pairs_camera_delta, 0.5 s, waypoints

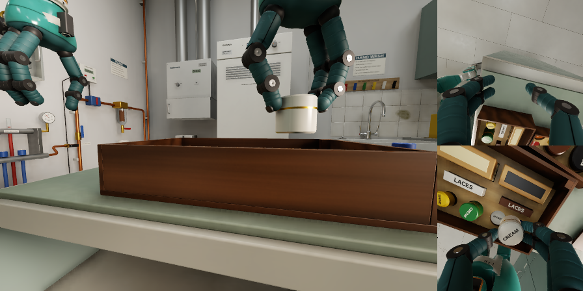R 89 -54 194, 1 100 9, 97 -3 22, 36, tips 0 -27 145, 12 26 146, -12 26 146. L -282 -80 283, 0 100 9, 5 -9 99, 51, tips 0 35 146, 12 -33 147, -12 -33 147. Base. Camera 942, 0 -100 -9

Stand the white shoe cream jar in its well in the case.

R: position x=-33 y=+45 z=-9 rotation rx=+0.0 ry=-1.0 rz=+0.0 grip=-15 thumb thumb_x=+0 thumb_y=+11 thumb_z=-3 index index_x=+0 index_y=-8 index_z=-2 middle middle_x=+0 middle_y=-9 middle_z=-2 | L: position x=+0 y=+0 z=+0 grip=+1 thumb thumb_x=+0 thumb_y=+0 thumb_z=+0 index index_x=+0 index_y=+0 index_z=+0 middle middle_x=+0 middle_y=+0 middle_z=+0 | base forward=+0 left=+0 turn_left=+0.0
